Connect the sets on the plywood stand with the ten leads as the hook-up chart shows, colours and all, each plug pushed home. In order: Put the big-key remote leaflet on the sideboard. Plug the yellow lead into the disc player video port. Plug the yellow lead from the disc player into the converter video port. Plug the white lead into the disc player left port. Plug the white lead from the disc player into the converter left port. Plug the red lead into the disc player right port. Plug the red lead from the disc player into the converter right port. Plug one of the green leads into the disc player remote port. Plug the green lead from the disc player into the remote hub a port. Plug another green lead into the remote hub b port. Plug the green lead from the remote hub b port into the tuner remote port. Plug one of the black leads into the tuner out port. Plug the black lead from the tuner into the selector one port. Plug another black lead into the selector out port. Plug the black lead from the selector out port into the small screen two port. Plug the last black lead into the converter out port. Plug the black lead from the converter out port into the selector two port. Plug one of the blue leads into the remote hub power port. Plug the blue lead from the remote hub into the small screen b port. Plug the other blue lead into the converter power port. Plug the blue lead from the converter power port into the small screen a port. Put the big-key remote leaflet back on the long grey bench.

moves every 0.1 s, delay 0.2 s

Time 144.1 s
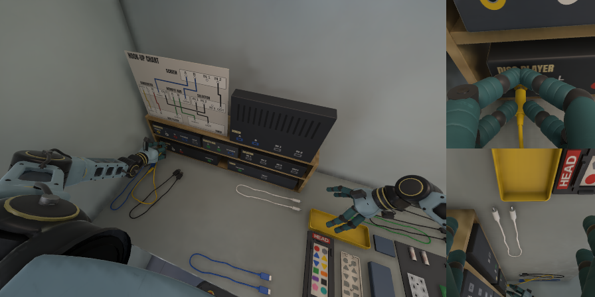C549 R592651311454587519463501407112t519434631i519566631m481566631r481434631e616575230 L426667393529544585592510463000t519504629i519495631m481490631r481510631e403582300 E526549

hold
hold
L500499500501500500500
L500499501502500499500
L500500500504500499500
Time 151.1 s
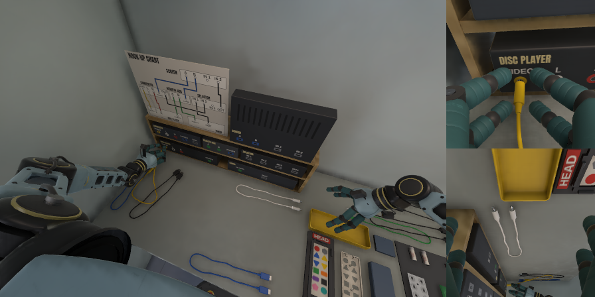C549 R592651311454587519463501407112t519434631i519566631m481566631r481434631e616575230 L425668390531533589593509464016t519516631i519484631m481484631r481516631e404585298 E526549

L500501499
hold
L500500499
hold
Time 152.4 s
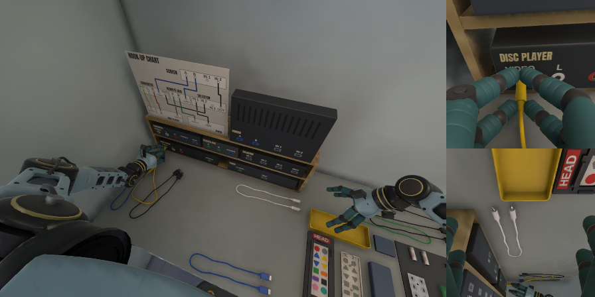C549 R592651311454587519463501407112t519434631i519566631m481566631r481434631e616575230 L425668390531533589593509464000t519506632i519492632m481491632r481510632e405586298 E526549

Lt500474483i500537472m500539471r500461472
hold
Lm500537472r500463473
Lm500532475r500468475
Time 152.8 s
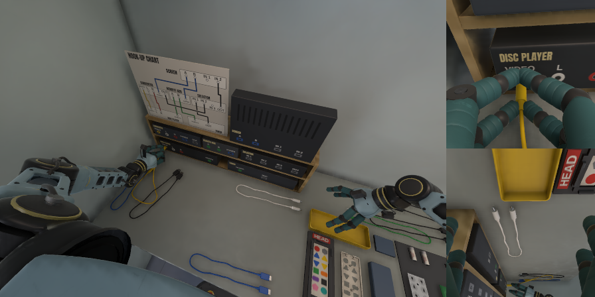C549 R592651310454587519463501407112t519434631i519566631m481566631r481434631e616575230 L425669390531533589593509464000t519503630i519494630m481498629r481504629e405586298 E526549

hold
Lt500476485m500531476r500468476
Lt500484490i500527482m500522484r500477484
Lt500500498i500506495m500503497r500496497
Lt500512501i500491501m500487502r500511502
Lt500512501i500489501m500486502r500513502
hold
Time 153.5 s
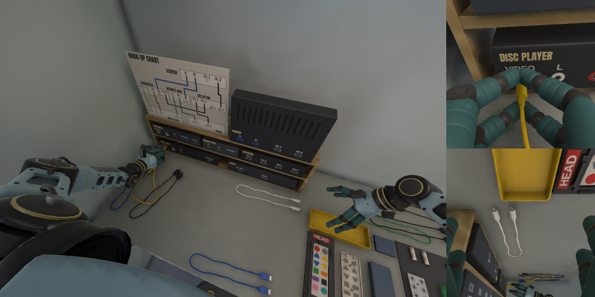C549 R592651310454587519463501407112t519434631i519566631m481566631r481434631e616575230 L425669390531533589593509464000t519506630i519494630m481496629r481505629e405586298 E526549

hold
hold
hold
hold
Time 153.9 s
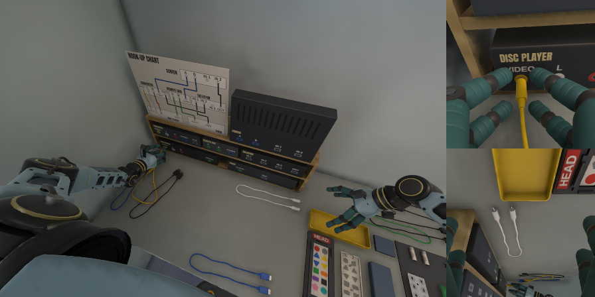C549 R592651311454587519463501407112t519434631i519566631m481566631r481434631e616575230 L425668390531533589593509464016t519516631i519484631m481484631r481516631e405586298 E526549

L500499500
L501499502
L502499503
L503499504
L503499504
L502498504
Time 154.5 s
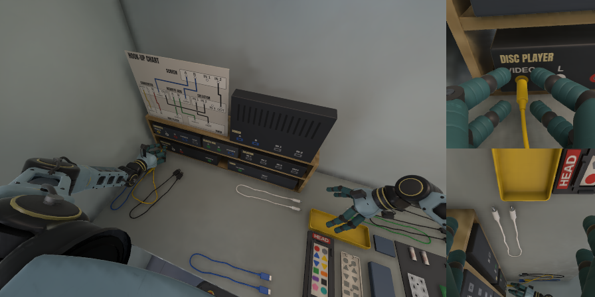C549 R592651311454587519463501407112t519434631i519566631m481566631r481434631e616575230 L425668391531533589593509464017t519517631i519483631m481483631r481517631e405586298 E526549

hold
hold
L500499500
hold
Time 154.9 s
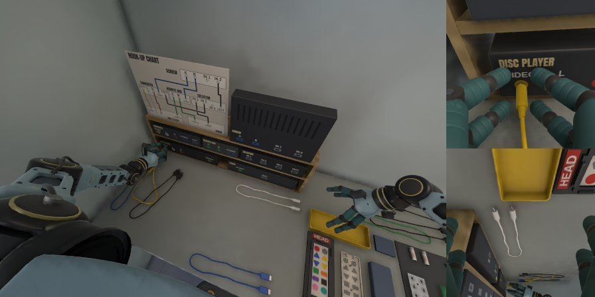C549 R592651310454587519463501407112t519434631i519566631m481566631r481434631e616575230 L426668392531533589593509464017t519517631i519483631m481483631r481517631e406587299 E526549

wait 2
L500498499
L500496499
L501495498
L501495498
L501496498
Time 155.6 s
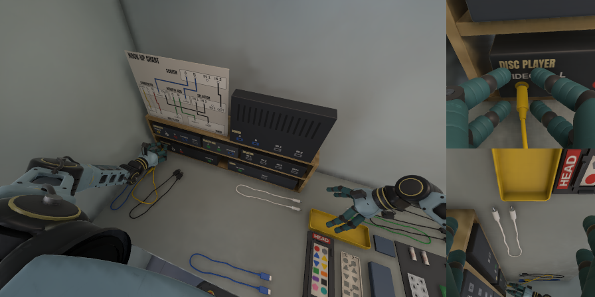C549 R592651310454587519463501407112t519434631i519566631m481566631r481434631e616575230 L426668392531533589593509464017t519517631i519483631m481483631r481517631e406587299 E526549

L501496498
hold
hold
hold
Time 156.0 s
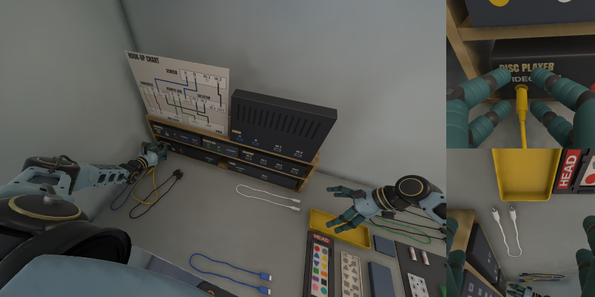C549 R592651310454587519463501407112t519434631i519566631m481566631r481434631e616575230 L426667392531533589593509464017t519517631i519483631m481483631r481517631e405586299 E526549

hold
Lt500495500i500505500m500505500r500495500
hold
Lt500495500i500505500m500505500r500495500
Lt500495500i500505500m500505500r500495500
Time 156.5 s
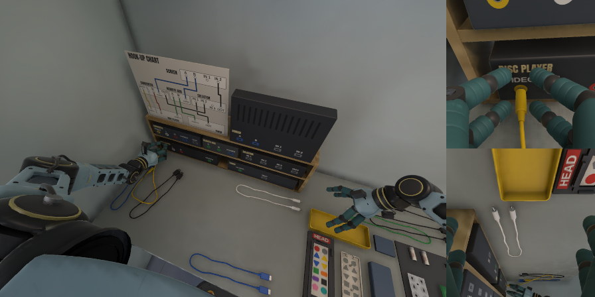C549 R592651310454587519463501407112t519434631i519566631m481566631r481434631e616575230 L426667392531533589593509464013t519514631i519485631m481485631r481516631e405585299 E526549

Lt500495500i500505500m500505500r500499500
Lt500495500i500505500m500500499
Lt500495500i500505500m500499499
Lt500498499i500504498m500506498r500494498
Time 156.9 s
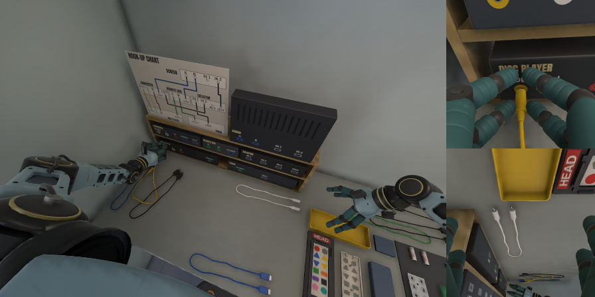C549 R592651311454587519463501407112t519434631i519566631m481566631r481434631e616575230 L426667392531533589593509464001t519508631i519491631m481488632r481514632e405585299 E526549

Lt500491495i500515492m500519493r500481492
Lt500483489i500528482m500531483r500469482
Lt500477484i500534473m500538473r500461473
Lr500462473
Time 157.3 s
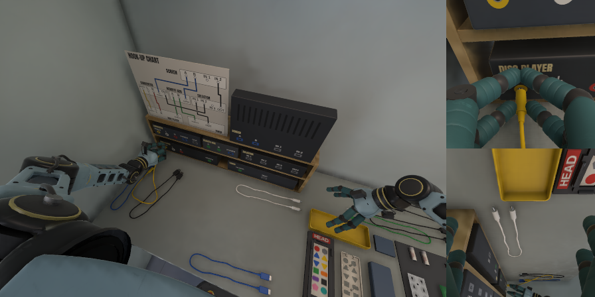C549 R592651310454587519463501407112t519434631i519566631m481566631r481434631e616575230 L426667392531533589593509464000t519505630i519494630m481490631r481512631e405585299 E526549

Lt499479486
Li500533474
hold
Lt500479486
L501500499
L501500500
L501500501
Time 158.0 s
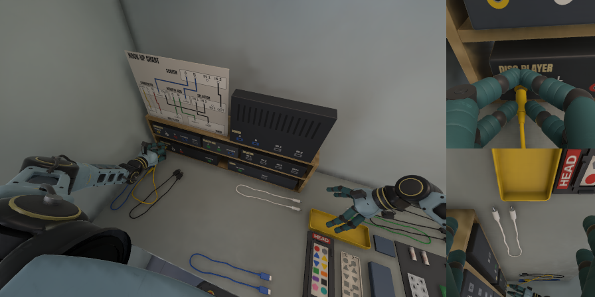C549 R592651310454587519463501407112t519434631i519566631m481566631r481434631e616575230 L426667392531533589593509464000t518504629i519495630m481490631r481511631e405585299 E526549

L501500501
L501500502
hold
hold
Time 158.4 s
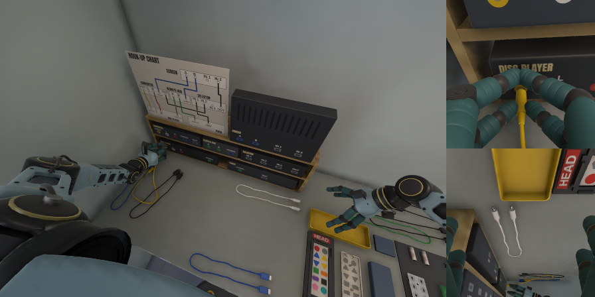C549 R592651311454587519463501407112t519434631i519566631m481566631r481434631e616575231 L426667393531533589593509464000t519504629i519495630m481491631r481511631e406586299 E526549

L502499502
L502498503
hold
L502498504
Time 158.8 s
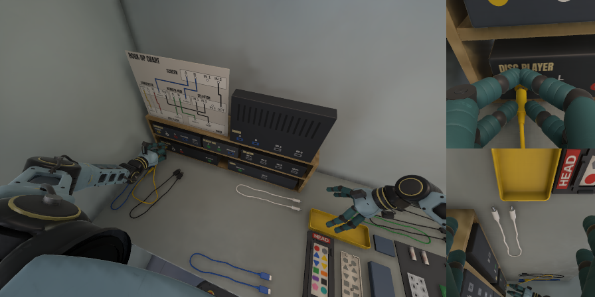C549 R592651311454587519463501407112t519434631i519566631m481566631r481434631e616575231 L426667393531533589593510464000t519504629i519495630m481491631r481511631e406586299 E526549

L502499504
hold
hold
L502499504
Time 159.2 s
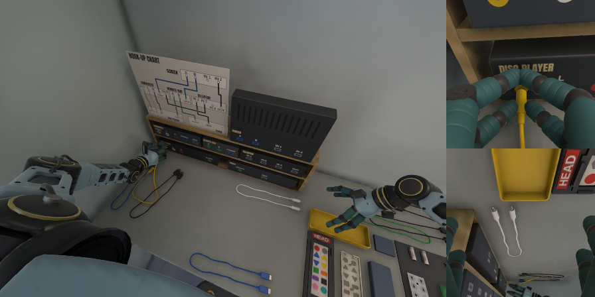C549 R592651311454587519463501407112t519434631i519566631m481566631r481434631e616576231 L426667393531534589593510464000t519504629i519495630m481491631r481511631e406586300 E526549

hold
L502499505
L503499505
hold
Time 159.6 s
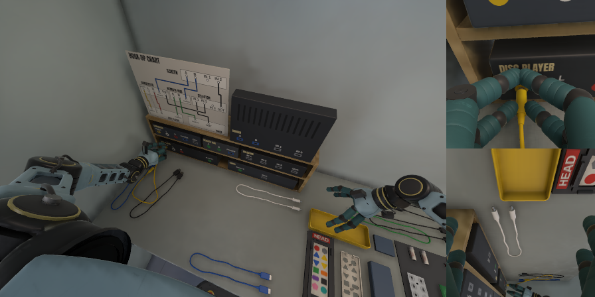C549 R592651311454587519463501407112t519434631i519566631m481566631r481434631e616576231 L426667394531534589593510464000t519504629i519495630m481491631r481511631e406586300 E526549

L500500500500500500500
L500499500
hold
L501499500
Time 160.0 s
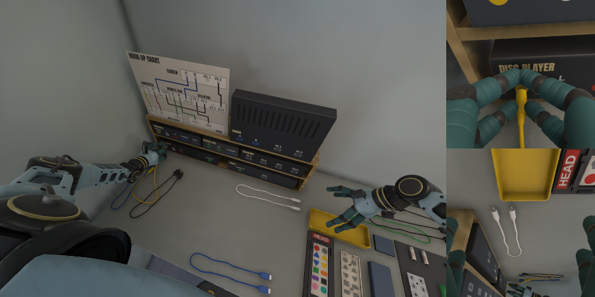C549 R592651311454587519463501407112t519434631i519566631m481566631r481434631e616576231 L426667393531534589593510464000t519504629i519495630m481491631r481511631e406586300 E526549

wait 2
L501498500501500499500
L502497501
L501495502
L501496503501500500500
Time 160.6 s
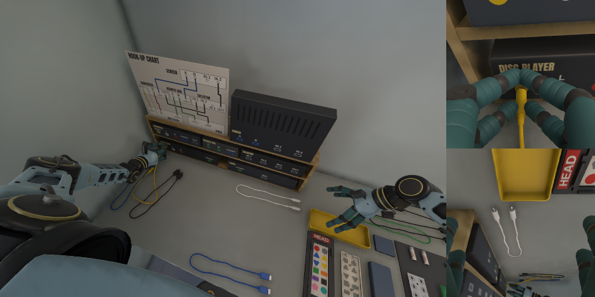C549 R592651311454587519463501407112t519434631i519566631m481566631r481434631e616575231 L426667393531534589593509464000t519504629i519495630m481491631r481511631e406586299 E526549

hold
L502499502
hold
L503499502
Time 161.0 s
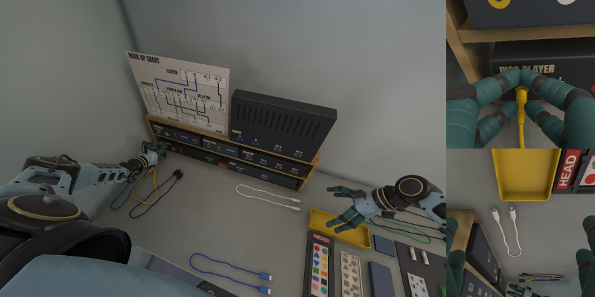C549 R592651311454587519463501407112t519434631i519566631m481566631r481434631e616575231 L426667393531534589593509464000t519504629i519495630m481491631r481511631e406586299 E526549

L503498503
hold
L503497503
hold
